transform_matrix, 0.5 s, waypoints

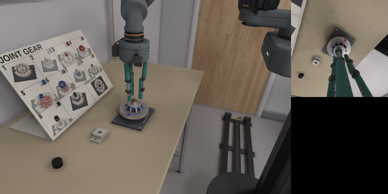R 569 262 99, 0 1 -100, -26 -97 -1, 33. Base. Camera 298 858 464, 31 -81 -50, -93 -37 2
matrix: 0.966 -0.257 0.002 0.569 -0.257 -0.966 0.007 0.262 0.000 -0.008 -1.000 0.099; gripper: 0.033
base: 0.000 0.000 0.000

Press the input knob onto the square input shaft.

matrix: 0.967 -0.256 0.008 0.569 -0.256 -0.967 0.000 0.262 0.008 -0.002 -1.000 0.129; gripper: 0.052
